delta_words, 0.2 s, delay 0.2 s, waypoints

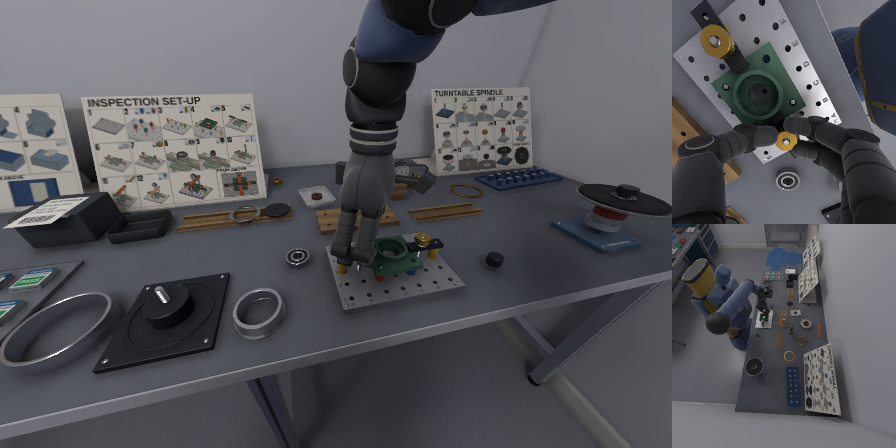R 46 261 298, 0 100 0, -39 0 -92, 10, tips 0 -18 158, 15 9 158, -15 20 159. Base. Head -3 34. Camera 317, 0 56 83, 100 0 0

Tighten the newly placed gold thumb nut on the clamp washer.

R right 0 cw 1 tipright 1 open 1t500499500i500501501m500501500
